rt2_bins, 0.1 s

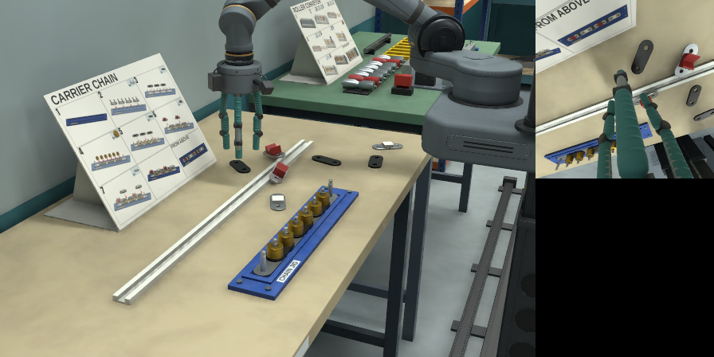R 579 122 930, 0 0 -100, 35 -94 0, 65. Base. Camera -81 1454 1471, 37 -84 -39, -91 -41 0

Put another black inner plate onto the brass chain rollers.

0 135 118 121 129 128 126 126 128 128 128
